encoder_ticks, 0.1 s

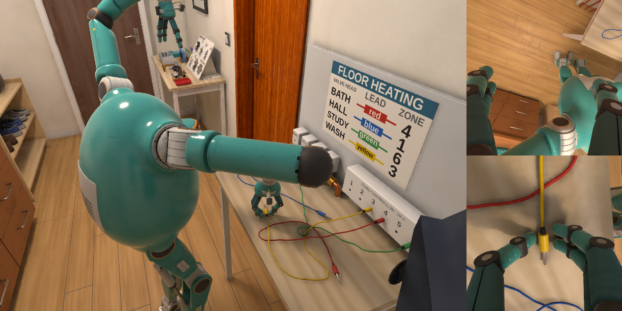R joints 74 85 -96 136 71 -62 -72, 278 -291 16, -1 0 -100, -79 61 1, 21, tips 0 -19 145, 12 19 146, -12 19 146. L joints 164 85 -114 95 -45 115 -48, 299 310 518, 0 0 -100, 0 -100 0, 126, tips 0 75 145, 12 -74 147, -12 -74 147. Torso joints 486. Base. Camera -294 -835 786, 51 66 -55, 78 -63 -3
2896,3019,959,3593,2855,1346,1229,21,0,-19,145,12,19,146,-12,19,146,3915,3018,746,3131,1537,3359,1497,126,0,75,145,12,-74,147,-12,-74,147,486,0,0,2048

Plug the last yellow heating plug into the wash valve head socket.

2894,3018,958,3592,2852,1347,1231,14,0,-16,145,12,14,146,-12,15,146,3915,3017,747,3131,1537,3359,1497,126,0,75,145,12,-74,147,-12,-74,147,486,0,0,2048
